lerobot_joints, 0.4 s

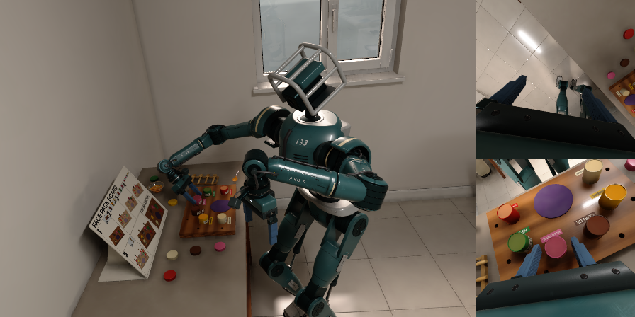R joints 55 60 -65 69 -72 103 -126, 396 -378 53, -44 46 -77, 73 68 0, 58. L joints 116 52 -93 88 106 -108 39, 470 299 351, 0 0 -100, 0 -100 0, 110. Torso joints 375. Base. Camera 892 992 1017, -42 -77 -47, -85 51 -9
{"right_j1.pos": 54.5, "right_j2.pos": 60.1, "right_j3.pos": -64.6, "right_j4.pos": 69.1, "right_j5.pos": -72.2, "right_j6.pos": 102.8, "right_j7.pos": -126.3, "right_grip.pos": 53, "left_j1.pos": 116.4, "left_j2.pos": 51.9, "left_j3.pos": -93.0, "left_j4.pos": 88.3, "left_j5.pos": 106.2, "left_j6.pos": -108.1, "left_j7.pos": 38.5, "left_grip.pos": 100, "t1.pos": 374.6, "forward.pos": 0.0, "left.pos": 0.0, "turn_left.pos": 0.0}

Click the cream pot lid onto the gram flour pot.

{"right_j1.pos": 57.9, "right_j2.pos": 60.8, "right_j3.pos": -62.1, "right_j4.pos": 75.1, "right_j5.pos": -70.7, "right_j6.pos": 100.6, "right_j7.pos": -112.6, "right_grip.pos": 57, "left_j1.pos": 116.3, "left_j2.pos": 51.9, "left_j3.pos": -93.0, "left_j4.pos": 88.3, "left_j5.pos": 106.2, "left_j6.pos": -108.1, "left_j7.pos": 38.5, "left_grip.pos": 100, "t1.pos": 374.6, "forward.pos": 0.0, "left.pos": 0.0, "turn_left.pos": 0.0}
